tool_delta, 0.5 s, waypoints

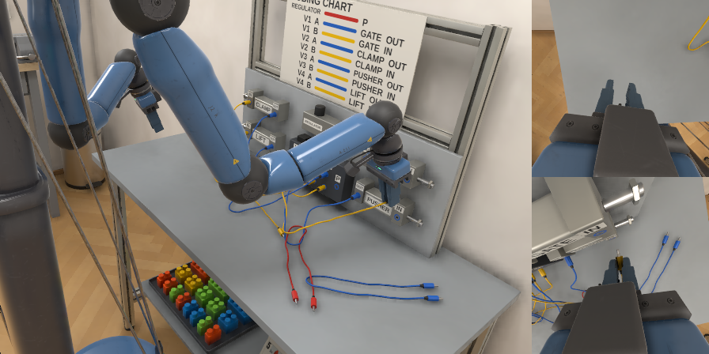R 337 532 919, 30 94 16, 49 0 -87, 12. L -306 574 1355, 30 94 17, 48 0 -88, 25. Base. Camera 702, 4 48 88, 100 -8 0

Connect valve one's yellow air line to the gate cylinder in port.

R527494466507500480489 L500500500 B500500500
